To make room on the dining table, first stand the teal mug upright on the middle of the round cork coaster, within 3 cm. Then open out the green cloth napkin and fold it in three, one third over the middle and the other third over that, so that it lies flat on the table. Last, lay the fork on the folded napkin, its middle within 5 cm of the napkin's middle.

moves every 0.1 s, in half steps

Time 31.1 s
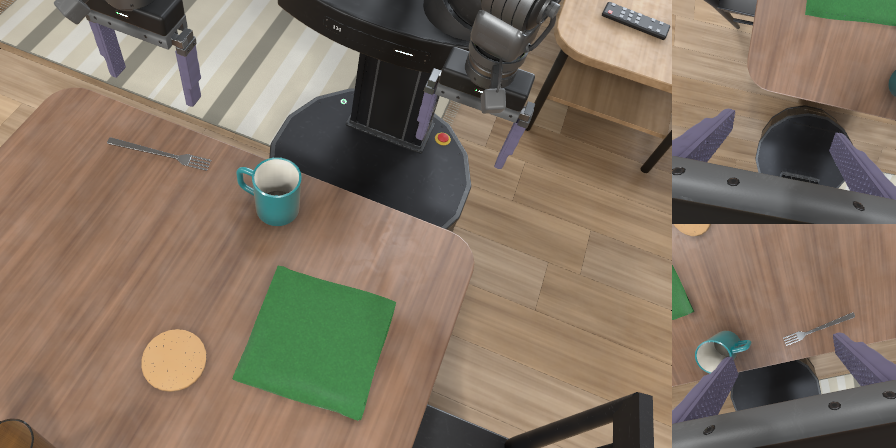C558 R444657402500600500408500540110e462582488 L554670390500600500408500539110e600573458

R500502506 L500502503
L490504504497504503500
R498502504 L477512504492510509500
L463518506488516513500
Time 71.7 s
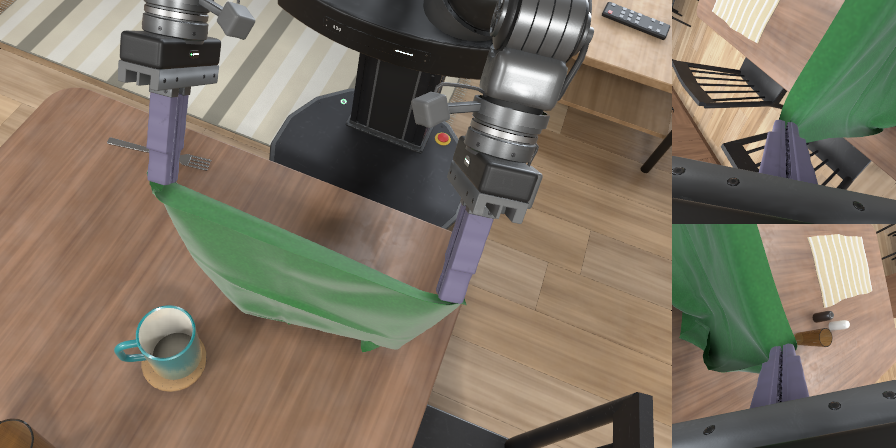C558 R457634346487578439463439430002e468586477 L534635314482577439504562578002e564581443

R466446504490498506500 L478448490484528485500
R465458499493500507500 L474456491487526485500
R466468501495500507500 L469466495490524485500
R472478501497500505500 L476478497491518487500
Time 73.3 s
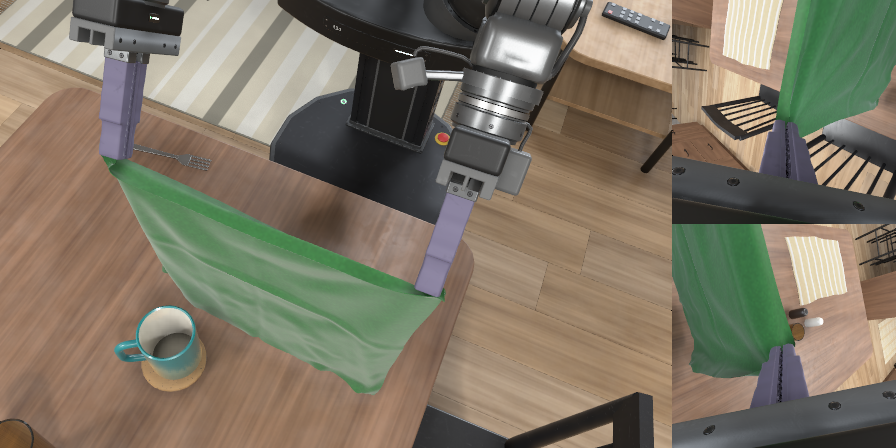C558 R449623345483574434467433433002e467587477 L527625311477573436530568567002e564583440

hold
hold
hold
hold
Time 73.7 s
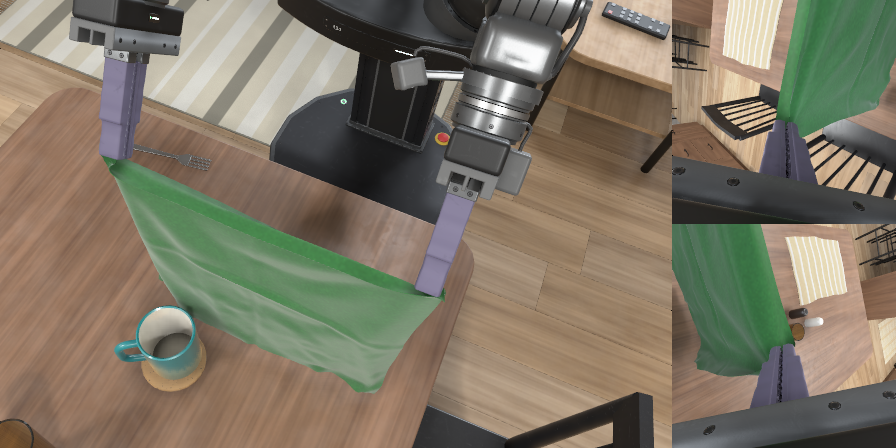C558 R449623345483574434467433433002e467587477 L527625311477573436530568567002e564583440

hold
hold
hold
hold
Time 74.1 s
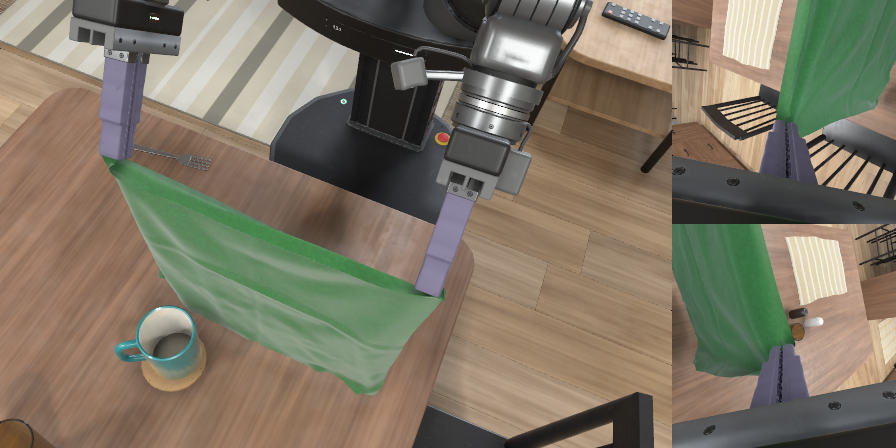C558 R449623345483574434467433433002e467587477 L527625311477573436530568567002e564583440

hold
hold
hold
hold
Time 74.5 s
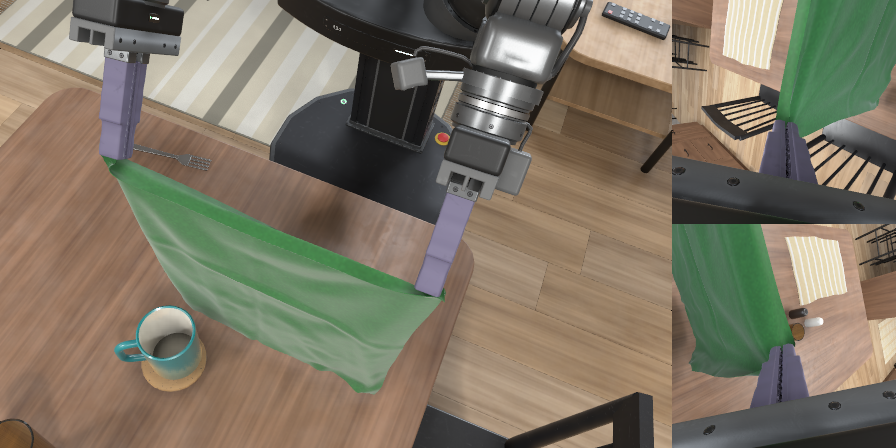C558 R449623345483574434467433433002e467587477 L527625311477573436530568567002e564583440

hold
hold
hold
hold
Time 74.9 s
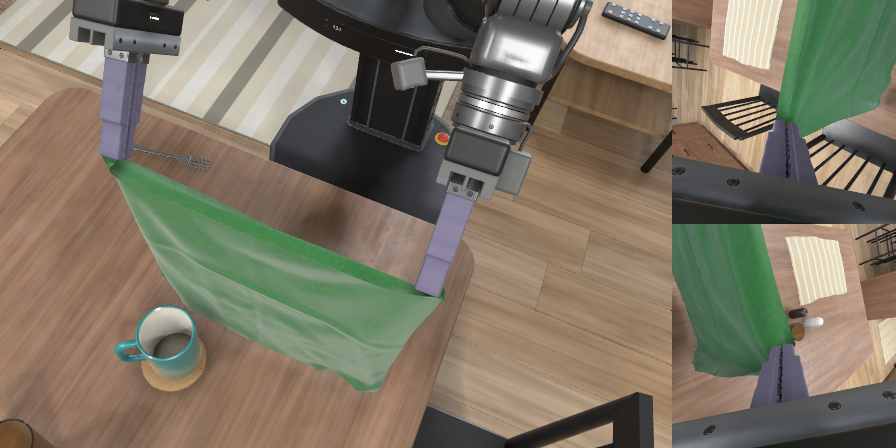C558 R449623345483574434467433433002e467587477 L527625311477573436530568567002e564583440

hold
hold
hold
R506522524503500500500 L508520525501500499500
